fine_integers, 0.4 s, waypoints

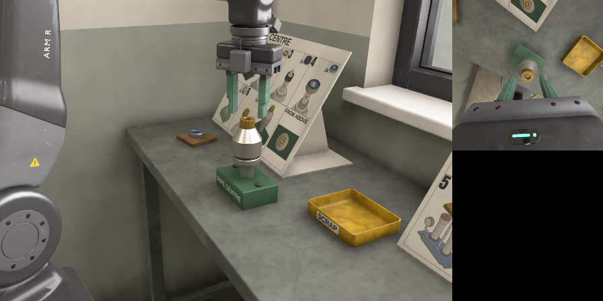R 515 79 182, 0 0 -100, 43 -90 -1, 50. Base. Camera 28 -523 425, 54 74 -39, 81 -59 0
51508,7943,18180,-30598,-6882,32,5000,0,0,0

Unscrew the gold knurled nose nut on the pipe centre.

51715,8171,15957,-30353,-8135,14,4000,-4,-19,-1
